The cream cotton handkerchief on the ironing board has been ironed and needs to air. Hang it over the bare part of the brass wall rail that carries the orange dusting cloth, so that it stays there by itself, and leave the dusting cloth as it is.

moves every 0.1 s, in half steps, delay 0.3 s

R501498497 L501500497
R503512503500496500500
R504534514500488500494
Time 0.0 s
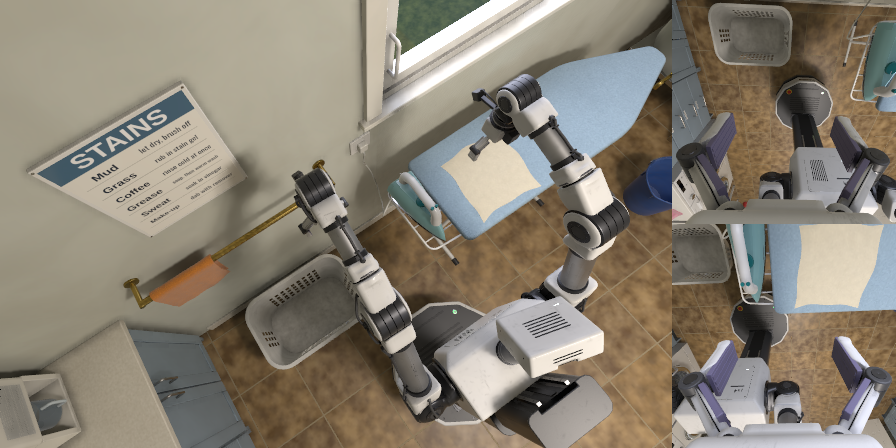C571 R586736384500600500583500556096e628707322 L479740336500600500583500556096e515720275

R509562529500478500500
R512586541500470500492 L503498497
R513600549500466500500
R513606549501462502496
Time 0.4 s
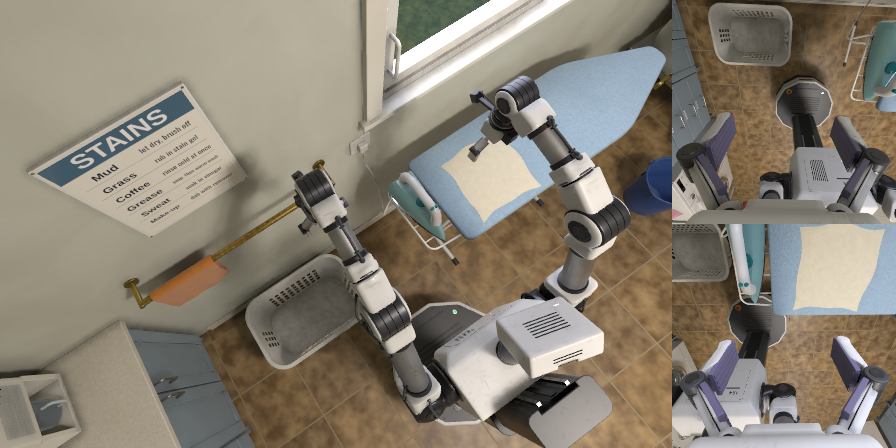C571 R586738385500600500581500558094e628707322 L478741336500600500583500556096e515721275

R513606549503462501500
R513608549503462501496
R512608552502462499500
R512608552502462499497
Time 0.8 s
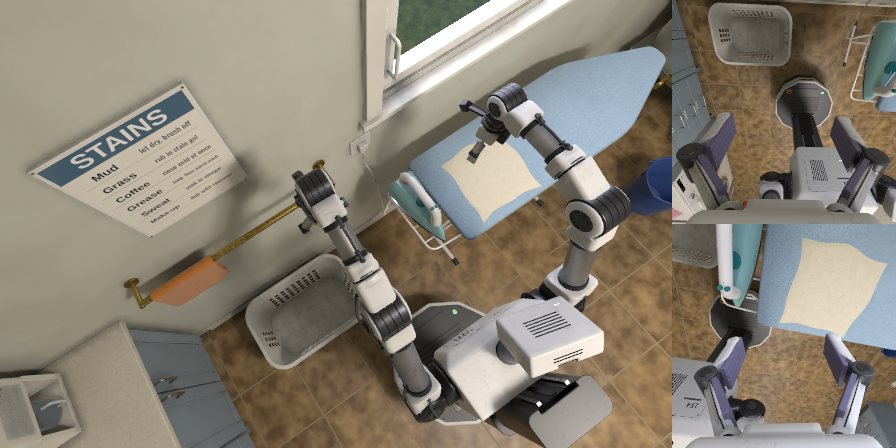C571 R588757394500600499567501575082e631709328 L479740336500600500583500556096e515721275

R512610552502462499500
R511608550503462501497
R512610547503464501500
R511608545503468501500
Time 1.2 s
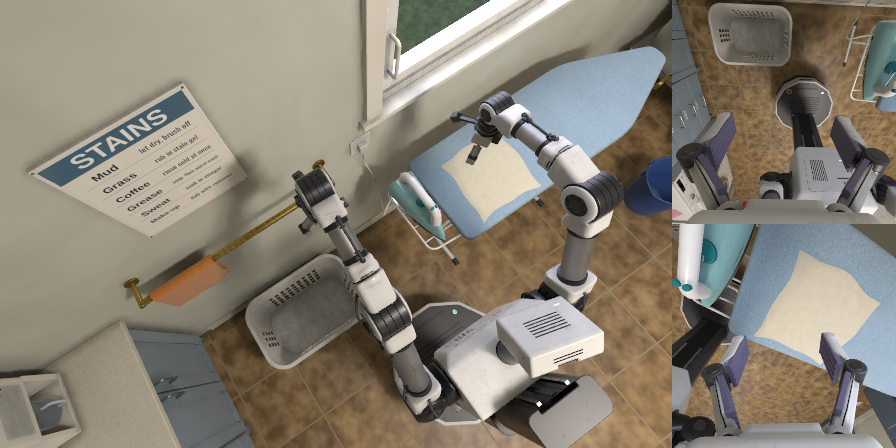C571 R591781406500600499543501590075e632713338 L479740336500600500583500556096e515720275

R510608537502472499500
R508608532502476499500
R505604522503484501500
R502600510503490501497
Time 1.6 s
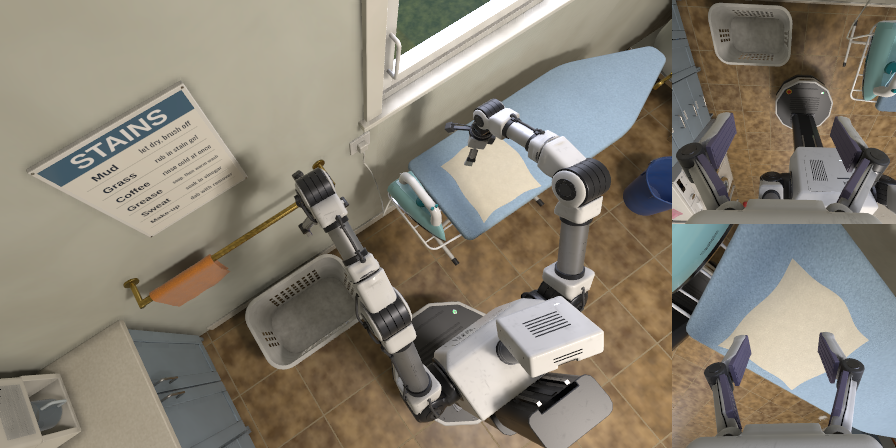C571 R593802415500600499521501598072e632721350 L479740336500600500583500556096e515720275

R501588502
R501574497
R501548497
R501522497
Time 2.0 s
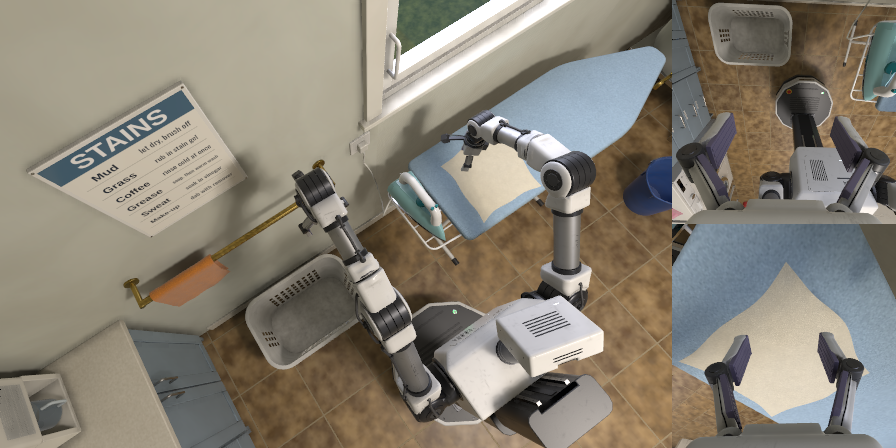C571 R594823419500600499510501599069e630729359 L479740336500600500583500556096e515720275

hold
hold
hold
R499498498
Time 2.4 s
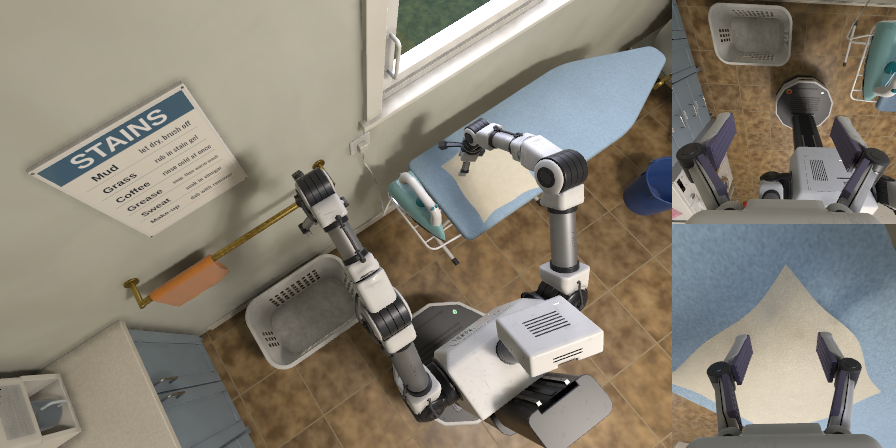C571 R594831419500600500510500599069e628733363 L479740336500600500583500556096e515720275

R498498496
R500496496
R500496496
hold
hold
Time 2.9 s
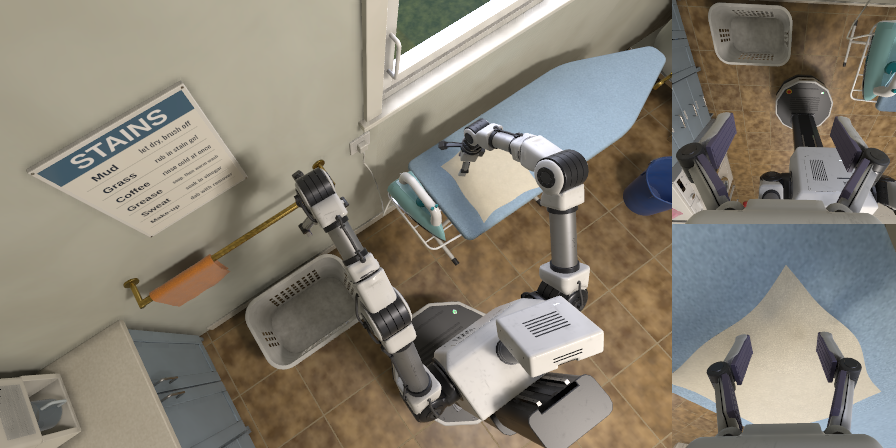C571 R594831419500600500510500599069e628733363 L479740336500600500583500556096e515720275

hold
R499500498
R500504500
R500508500
R500510500
R500512500
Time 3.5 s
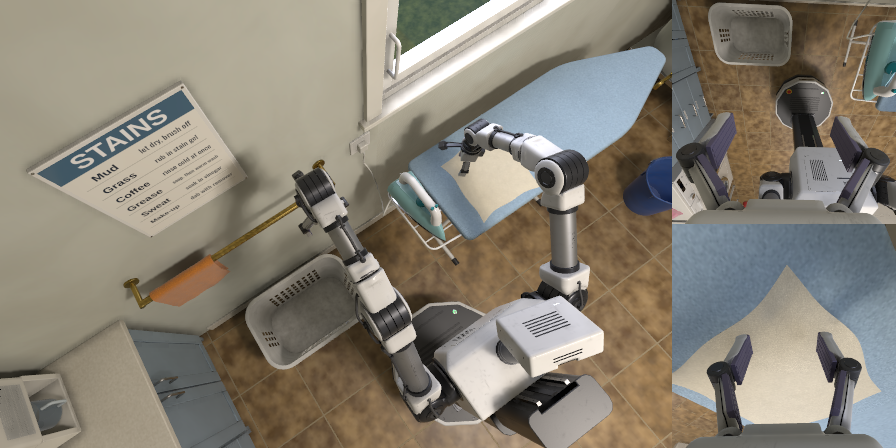C571 R594831419500600500510500599069e628733362 L479740336500600500583500556096e515720275

R500512500
R500510500
R500510500
R500510500
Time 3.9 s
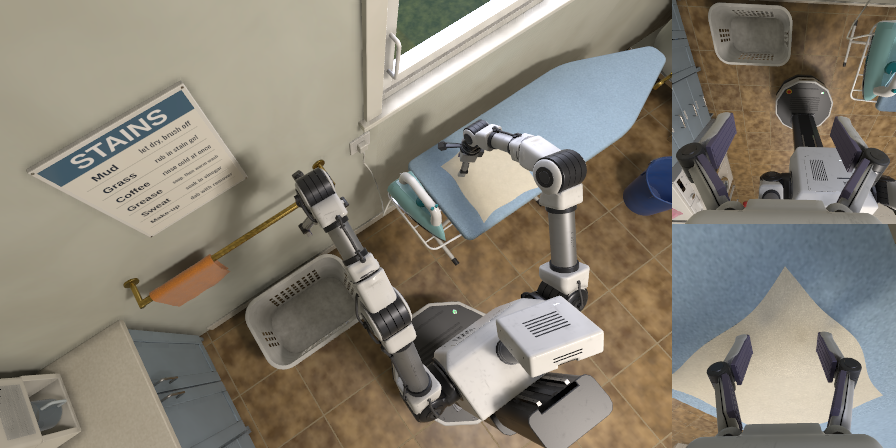C571 R594833420500600500510500599069e628734363 L479740336500600500583500556096e515720275

R500510500
R498510501
R498510501
R500510500
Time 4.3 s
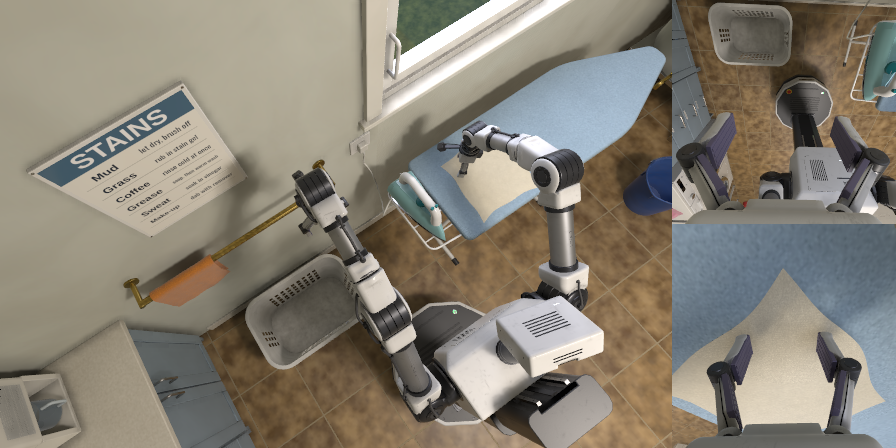C571 R594836420500600500510500599069e627736364 L479740336500600500583500556096e515720275

R499510498
R501510497
R501510497
R501498497
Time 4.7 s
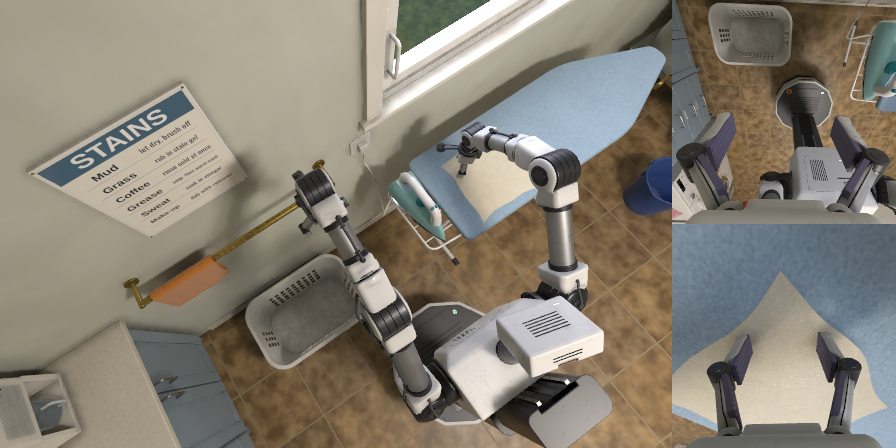C571 R593838421500600500510500599069e627737366 L479740336500600500583500556096e515720275

hold
hold
hold
hold
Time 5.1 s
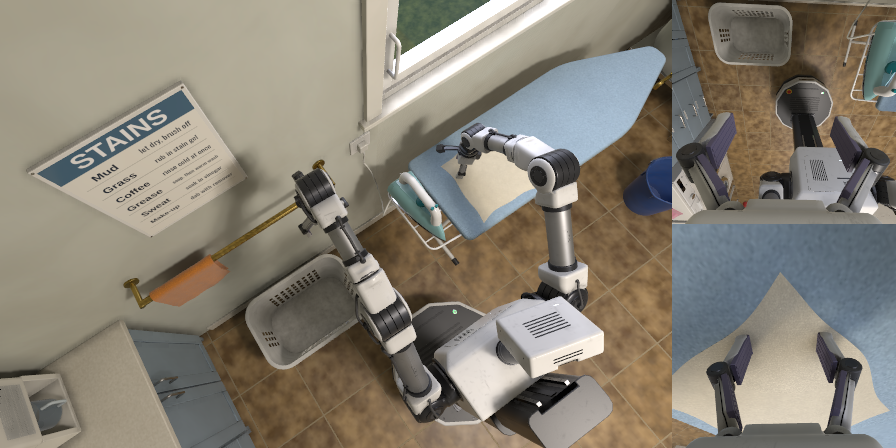C571 R593839421500600500510500599069e626738366 L479740336500600500583500556096e515720275

hold
hold
R499500498
R499502498
R501504497
R501504497500500500490
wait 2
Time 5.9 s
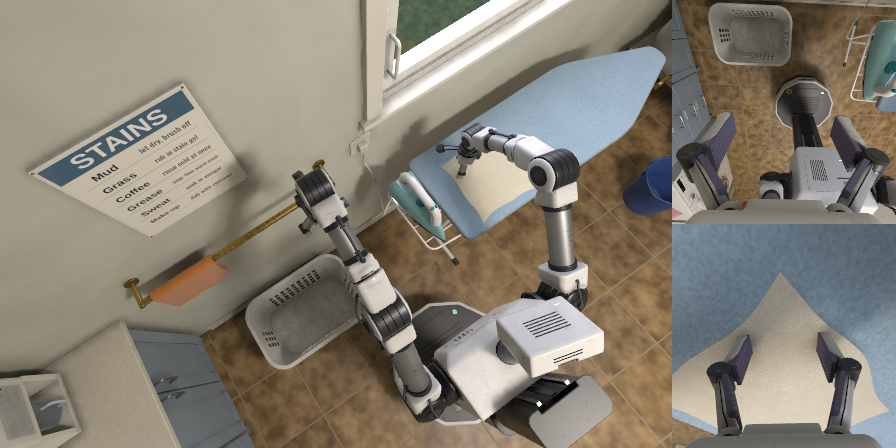C571 R593839421500600500510500599069e626738366 L479740336500600500583500556096e515720275

R502508499500500500497
R500506500
hold
R502506499500500500490
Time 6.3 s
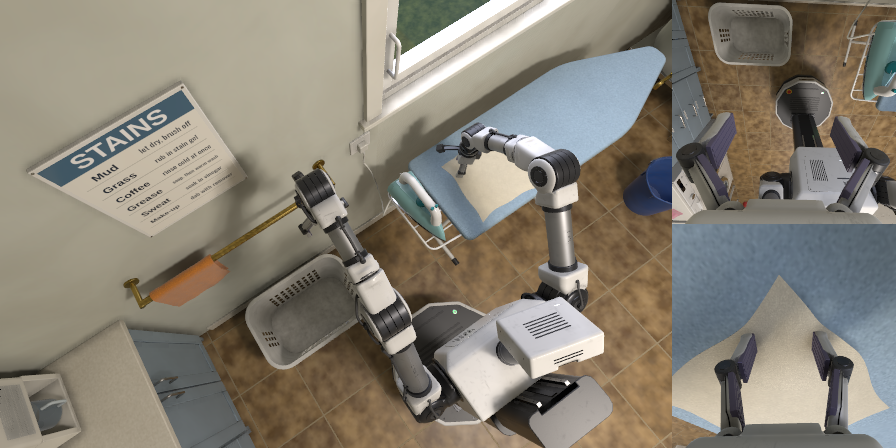C571 R593839421500600500510500599060e626738366 L479740335500600500583500556096e515720275

R502504499
hold
hold
R501506497500500500490
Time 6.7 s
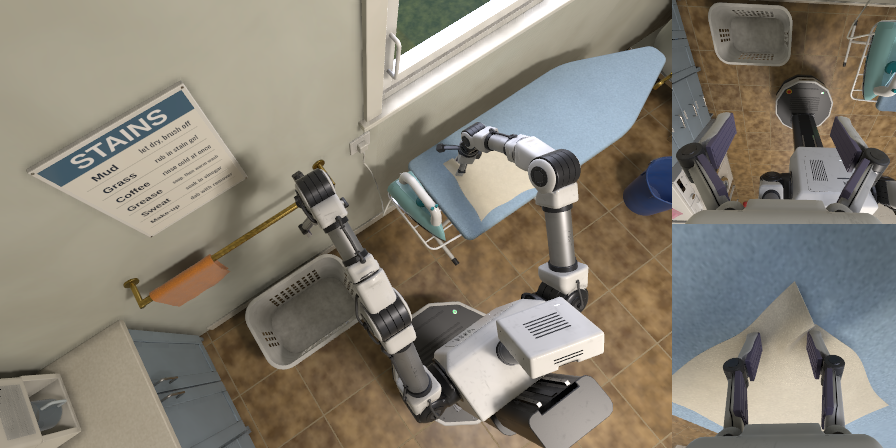C571 R593838421500600500510500599048e626737366 L479740336500600500583500556096e515720275

R501504497500500500490
R501506497500500500497
hold
R502504499500500500490
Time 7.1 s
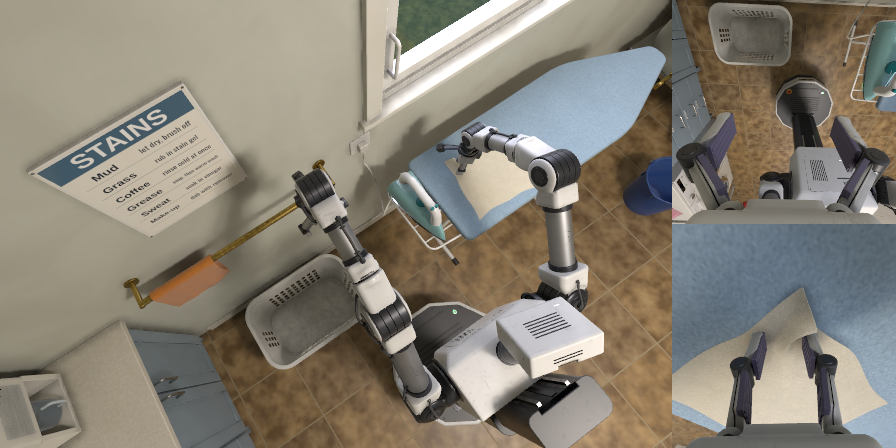C571 R593838421500600500510500599039e626737366 L479740336500600500583500556096e515721275

R502504499500500500490
R502506499500500500497
hold
R501504497500500500490
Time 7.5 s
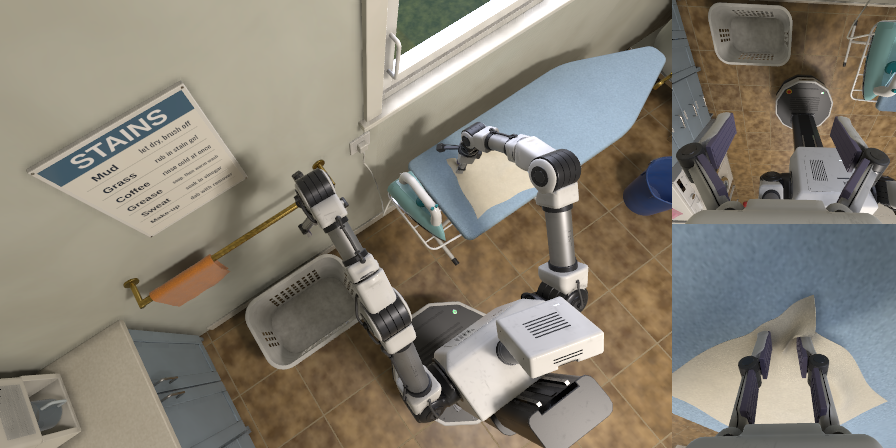C571 R593838421500600500510500599027e626737366 L479740336500600500583500556096e515720275

R501504497500500500490
R501504497500500500497
hold
R501504497500500500493
